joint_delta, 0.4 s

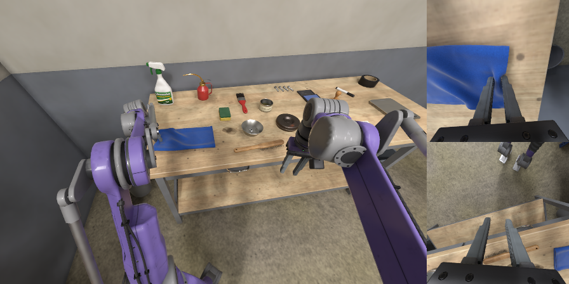R joints -25 9 81 -3 83 2, 420 20 1082, 0 0 -100, -39 92 0, 30. L joints 55 26 110 16 76 -14, 342 634 917, 23 5 -97, -66 74 -12, 15. Torso joints 282. Camera 23 45 1558, 55 40 -74, 59 -81 0

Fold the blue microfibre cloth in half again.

R499501499499500501500 L499505501495503502488
